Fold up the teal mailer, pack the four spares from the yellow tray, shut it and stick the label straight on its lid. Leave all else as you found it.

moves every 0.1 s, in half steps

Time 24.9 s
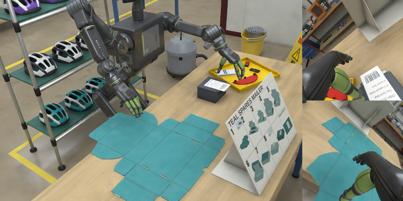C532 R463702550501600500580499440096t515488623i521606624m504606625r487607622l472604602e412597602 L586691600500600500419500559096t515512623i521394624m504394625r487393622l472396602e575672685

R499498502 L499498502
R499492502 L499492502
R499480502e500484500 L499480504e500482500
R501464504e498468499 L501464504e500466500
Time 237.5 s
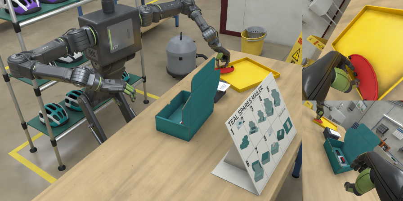C532 R461677532534594507592465518042t515518624i520575625m504575625r487576622l473578609e353636547 L591716672490599497405489471015t515474624i515432625m506456575r490460566l479461559e543641734

hold
hold
L498498499
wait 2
L497498501
hold
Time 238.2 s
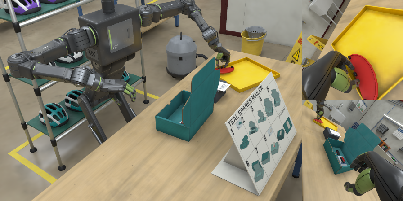C532 R461677532534594507592465518042t515518624i520575625m504575625r487576622l473578609e353636547 L591717672490599497405489471015t515474624i515432625m506456575r490460566l479461559e543641733

hold
L499500502t500496500i500503500
L499502502
Lt500496500i500503500
Lt499496500i499503500
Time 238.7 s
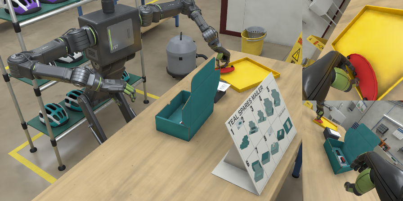C532 R461677532534594507592465518042t515518624i520575625m504575625r487576622l473578609e353636547 L591717672490599497405489471011t516471624i516434625m506456575r490460566l479461559e543641733

Li500503500
Lt499496500i500504500
Lt500496500i501504500
Lt500495500i500499500
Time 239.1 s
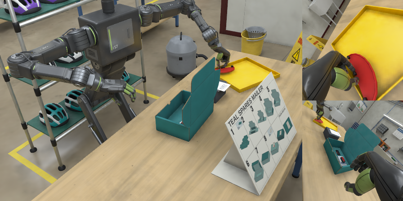C532 R461677532534594507592465518042t515518624i520575625m504575625r487576622l473578609e353636547 L591717672490599496405489471007t515469624i515437625m506456575r490460566l479461559e543641734

Lt500495500
Lt500495500
Lt500494500
L499500502t500494499
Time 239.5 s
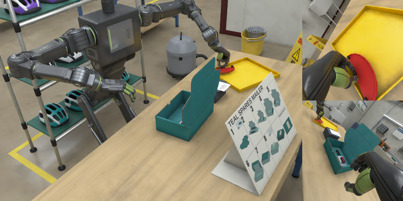C532 R461677532534594507592465518042t515518624i520575625m504575625r487576622l473578609e353636547 L590717672490599496405489471003t515464625i515436625m506456575r490460566l479461559e543641734

L499498502t500494499
Li500502500
Lt501492497i501509498m500500498r500500498l500500499
Lt501486494i502516495m500500497r500500497l500500497
